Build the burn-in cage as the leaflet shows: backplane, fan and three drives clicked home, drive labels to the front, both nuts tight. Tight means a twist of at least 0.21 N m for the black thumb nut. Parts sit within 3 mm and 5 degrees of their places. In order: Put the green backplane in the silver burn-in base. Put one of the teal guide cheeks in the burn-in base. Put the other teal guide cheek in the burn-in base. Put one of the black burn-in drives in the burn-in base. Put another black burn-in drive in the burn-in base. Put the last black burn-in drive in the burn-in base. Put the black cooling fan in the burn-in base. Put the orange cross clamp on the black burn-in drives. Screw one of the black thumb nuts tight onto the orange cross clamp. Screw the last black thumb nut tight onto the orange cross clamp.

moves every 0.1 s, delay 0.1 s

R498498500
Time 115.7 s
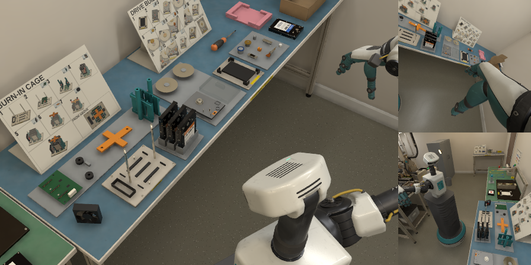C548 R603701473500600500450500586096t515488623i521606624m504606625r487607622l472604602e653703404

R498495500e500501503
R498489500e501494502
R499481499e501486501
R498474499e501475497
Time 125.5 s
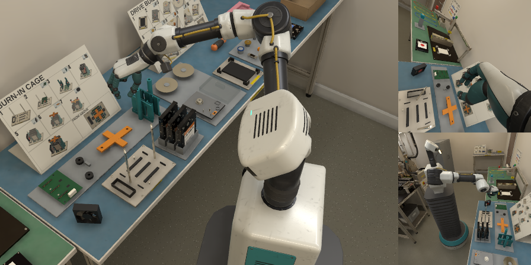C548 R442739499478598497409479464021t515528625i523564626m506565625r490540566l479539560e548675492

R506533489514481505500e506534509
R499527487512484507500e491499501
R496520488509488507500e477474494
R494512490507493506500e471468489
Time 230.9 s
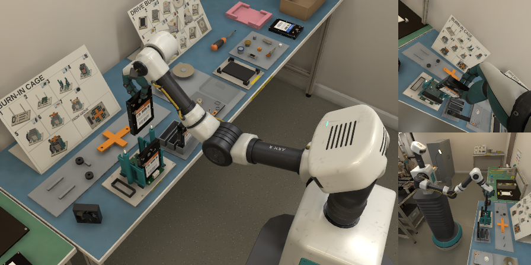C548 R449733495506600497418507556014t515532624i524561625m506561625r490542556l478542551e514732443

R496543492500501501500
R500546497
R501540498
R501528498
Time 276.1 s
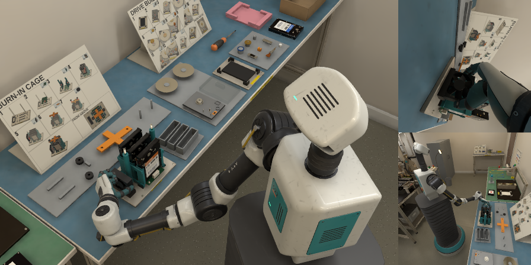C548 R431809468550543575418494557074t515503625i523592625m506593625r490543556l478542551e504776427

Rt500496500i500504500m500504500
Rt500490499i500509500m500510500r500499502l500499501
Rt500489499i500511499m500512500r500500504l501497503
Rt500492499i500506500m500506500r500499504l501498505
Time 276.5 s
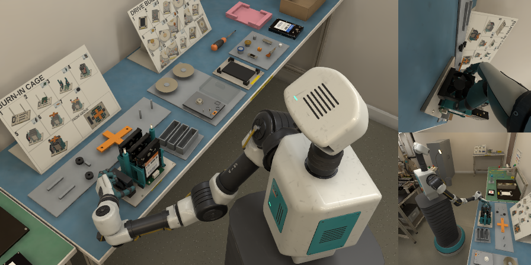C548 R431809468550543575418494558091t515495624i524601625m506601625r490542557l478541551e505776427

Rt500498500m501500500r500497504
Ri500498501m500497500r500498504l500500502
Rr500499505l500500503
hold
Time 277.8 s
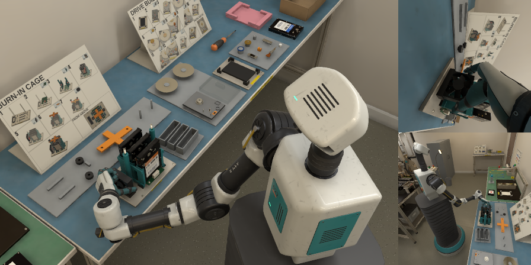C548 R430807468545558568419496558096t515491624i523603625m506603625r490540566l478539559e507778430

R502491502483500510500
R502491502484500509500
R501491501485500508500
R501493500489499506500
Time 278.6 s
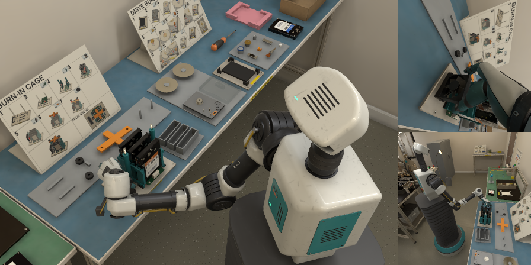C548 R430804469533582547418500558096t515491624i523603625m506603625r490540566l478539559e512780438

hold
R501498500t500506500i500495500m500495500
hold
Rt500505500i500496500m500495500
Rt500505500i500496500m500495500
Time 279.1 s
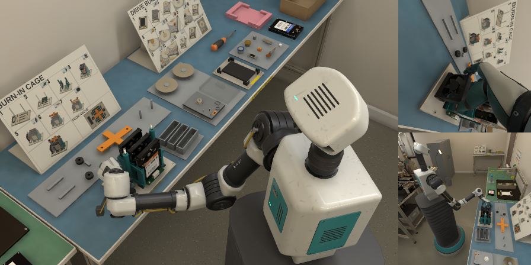C548 R430804469533582547418500558086t515497624i523598625m506598625r490540566l478539559e512780438

Rt500506500i500495500m500495500
Rt500506500m500495500
Rt500506500i500496500m500495500
Rt500502500i500499500m500499500
Rt500519500i500491501m500492500r500500499l501500499
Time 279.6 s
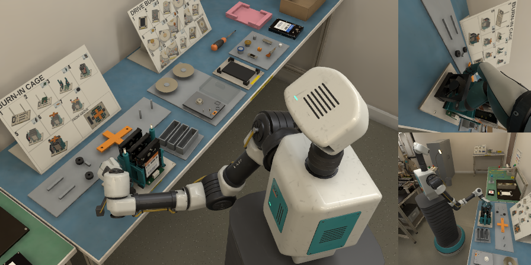C548 R430804469533582547418500558077t515501624i523593625m506593625r490540566l478539559e512780438

Rt502537496i499483500m500483498r500500497l501500497
Rt503549490i499476499m500476496
Ri498476499r500500497
Rt504549490i498474499m500475496r500500497l500500498
Rl500501498
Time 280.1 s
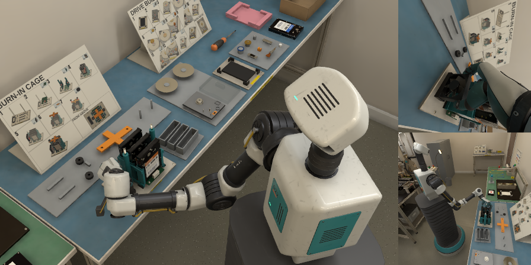C548 R430804469533582547418500558073t515504624i523592625m506593625r490540562l479539556e512780438

Rt504548489r500500497l501501498
Rr500500497l500501498
hold
Rm499475496r500501498l500500498
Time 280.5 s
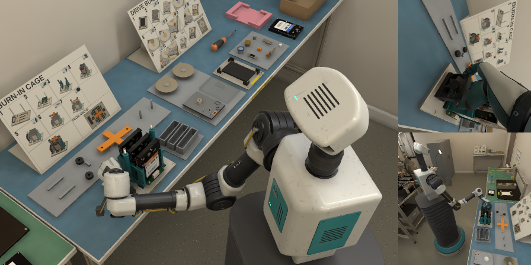C548 R430804469533582547418500558073t515504624i523592625m506592625r490540558l479541553e512780438

R500500499
R501502499
R501505499r499501499l500501499
R501508500
R501510500
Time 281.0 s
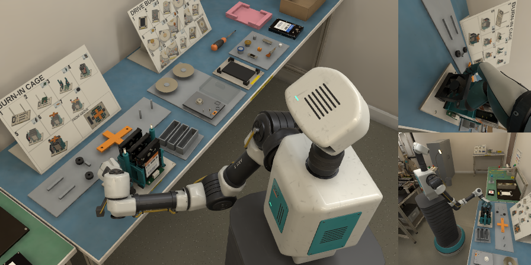C548 R430805469532582547418499558073t513504624i523592625m505592625r490542557l478541551e512780438

R501512500r500501499
R501513500
hold
hold
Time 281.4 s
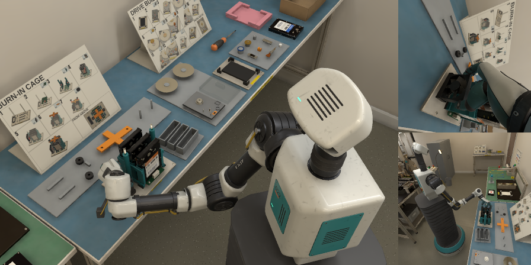C548 R430805468532582548419498558073t512503624i522591625m504592625r490542556l478541551e512780438

R501505501t505538495i500481500m501482498
R501499501t501513500i500494500m501494500
R501498501t500499500i500501500m500501500
Rt499497500i500503500m499503500
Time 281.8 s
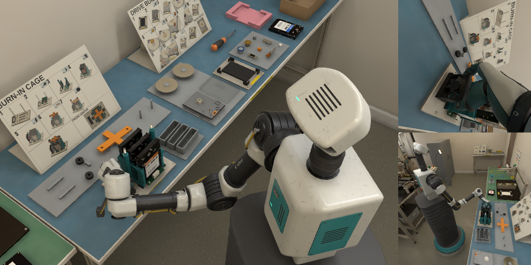C548 R430805469532582547418499558075t513502624i522592625m505592625r490542556l478541551e512780438

Rt498496499i500505500m499505500
Rt500486498i501513499m501514500r500500503l500500503
Rt502487498i501510499m502510500r500499504l500499503
Rt503493500i501504500m502505500r500500505l501498506
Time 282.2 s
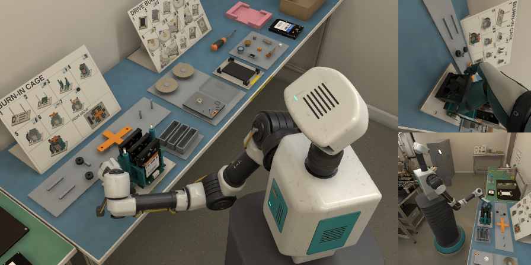C548 R430805469533582547418500558096t512491623i522603625m505602625r490542558l478541553e512780438

Rt502501501r500499504
R501498498t501504501r500500503l500500503
Rt500503501r500500502l500500502
Rr500500502l500500502
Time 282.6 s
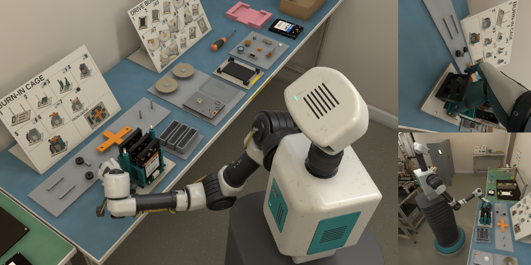C548 R430805469533582547418500558096t515490624i523603625m506604625r490542564l478540558e512780438

hold
hold
R501492499i501500500r500499501
R501483499t500508501i501495500m500494500r500499502
R501468499498497501500t500514501i500489500m500488500
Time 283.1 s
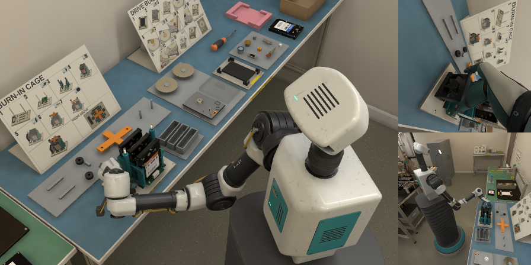C548 R430802469533582547418500558095t515492624i524601626m506602625r490541565l479540559e512780438

R501456500495495501500m500488500
R502446500493493502500t500509499m500489500
R502443501492491502500t500502499i500494499m500495500
R500448506492491502500t500503500i500496500m500496500
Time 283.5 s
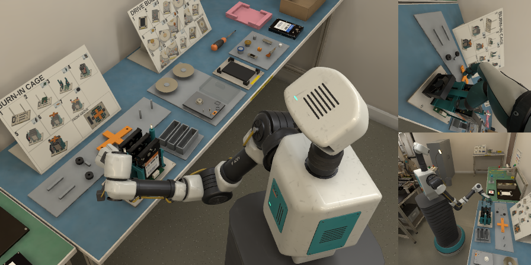C548 R431786469527586543414502551070t515505624i523592625m506589625r490540566l479540559e509778442

R498457514492491502500i501500500m500499500
R495472526492491502500t500509500i500499500m500496500r500500499
R492486537492491502500t501500500i501500500m500499500r500500499
R490497545492491502500t501508500i500494500m500495500l500500499
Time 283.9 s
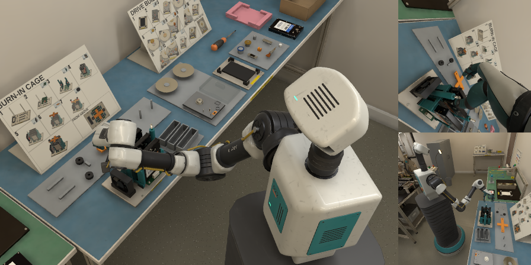C548 R428771478519592535407505537061t515511624i524588625m506585625r490540566l479540559e507769466

R489503549492492503500t500496500i500498500m500501500r500500501l500499500
R489507550492492503500r500500501
R489508549491492503500
R487508549491491503500t500498500
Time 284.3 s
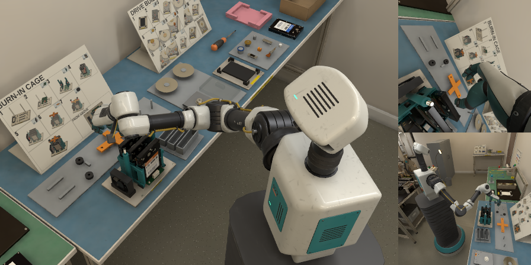C548 R423774499513595527403506525063t515508625i524586625m506586625r490540566l478539559e517745498

R486507552491491503500
R486510551491491503500
R487514548491492504500
R489524539491492504500
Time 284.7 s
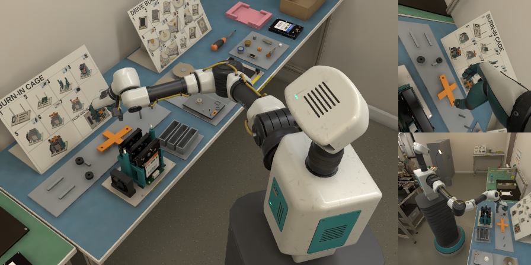C548 R418778517508598518401506513064t515507625i524586625m506586625r490540566l478539559e520727507

R493535528492491504500
R497546515492491503500
R500553507493491503500
R501548500494492503500
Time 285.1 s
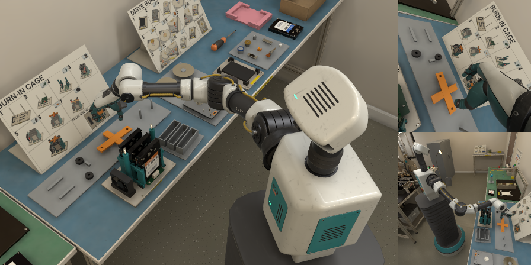C548 R415797527502600504400502499064t515507625i524586625m506586625r490540566l478539559e515740499

R501536499496495502500
R501523498498498501500
R501512498
R502504498
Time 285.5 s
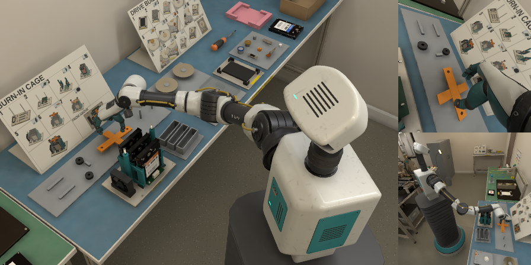C548 R415808527500600500400500494064t515507625i524586625m506586625r490540566l478539559e510746494

hold
hold
hold
hold
R503495493500494500500
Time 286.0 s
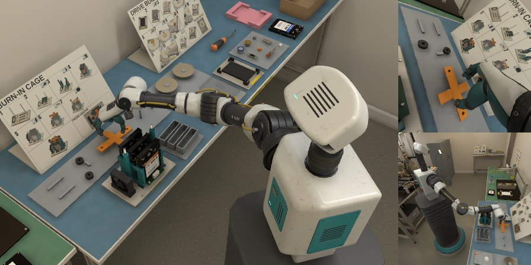C548 R415809527500600500400500494064t515507625i524586625m506586625r490540566l478539559e510746494

R505492485500488501500
R507489476500481502500
R509487469500475502500
R510485466500473502500
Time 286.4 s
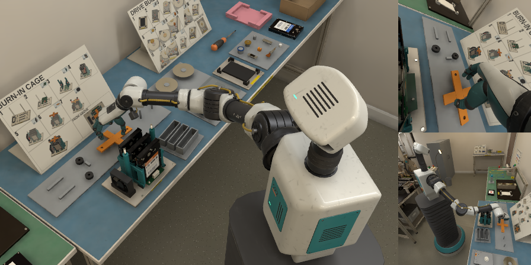C548 R417806518498600500405498470064t515507625i524586625m506586625r490540566l478539559e514743498

R510485465499472502500
R509486466499473502500
R508487469499474502500
R506490476499481501500
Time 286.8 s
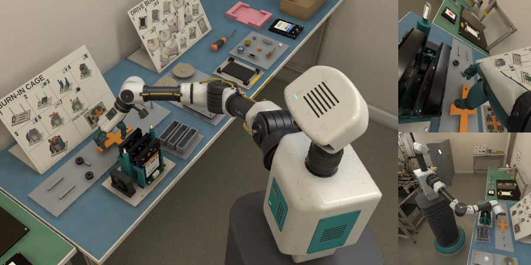C548 R420802507495600499420496440064t515507625i524586625m506586625r490540566l478539559e516740500

R504492484499487500500
R503495492500494500500
R502497496500498500500
hold
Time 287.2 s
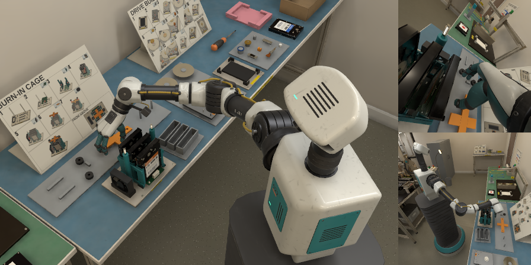C548 R421800501495600498431495428064t515507625i524586625m506586625r490540566l478539559e515740500

hold
R501498499
B500499500
B499496502
B497491503
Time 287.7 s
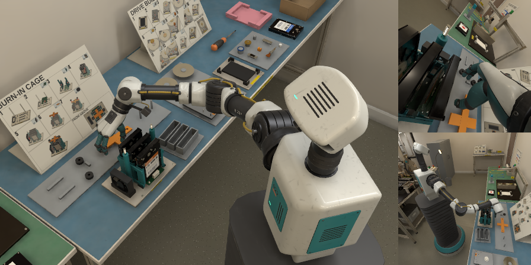C548 R421799501495600498431495428064t515507625i524586625m506586625r490540566l478539559e514740500

B494487505
B493482506
B492478508
B490475509
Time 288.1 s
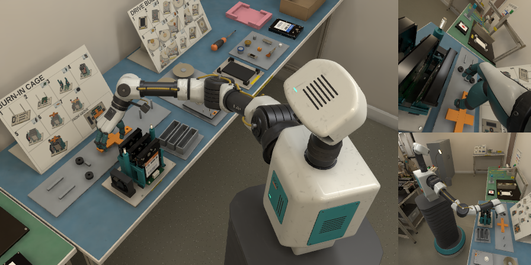C548 R420799507495600497432495427064t515507625i524586625m506586625r490540566l478539559e513740507

B489471511
B489469512
B487466512
B486464513
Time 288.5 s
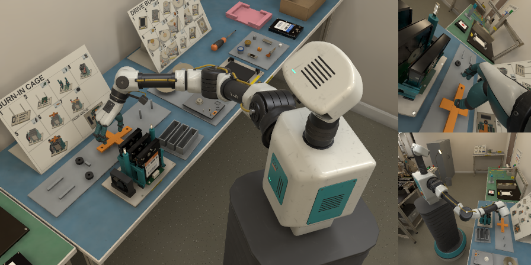C548 R417800517495600497435495425064t515507625i524586625m506586625r490540566l478539559e511740520

B486462514
B486463514
B486463513
B486463513
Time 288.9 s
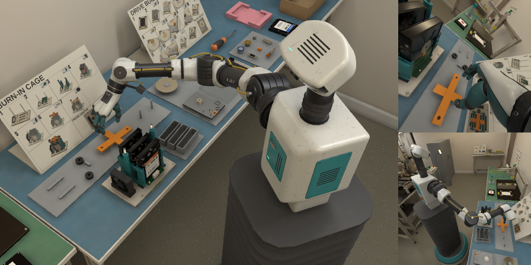C548 R414800528495600497438495422064t515507625i524586625m506586625r490540566l478539559e507740536

B486463513
B487464513
B488467512
B489470511
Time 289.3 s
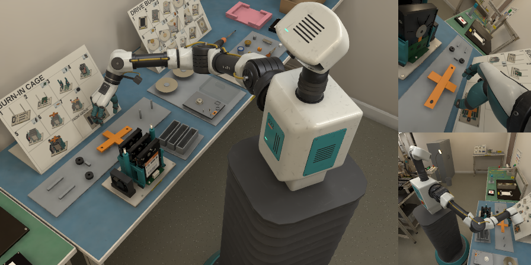C548 R411799538495600497441495420064t515507625i524586625m506586625r490540566l478539559e504739547

B490473510
B491477509
B492480508
B494484506
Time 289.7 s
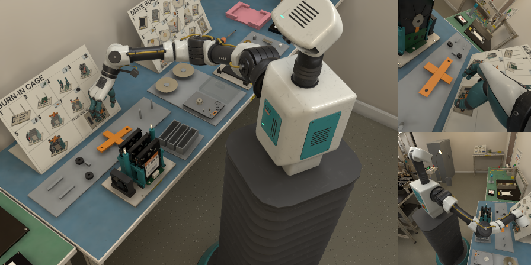C548 R408799546495600497443495418064t515507625i524586625m506586625r490540566l478539559e500739560

B496489504
B497493502
hold
hold
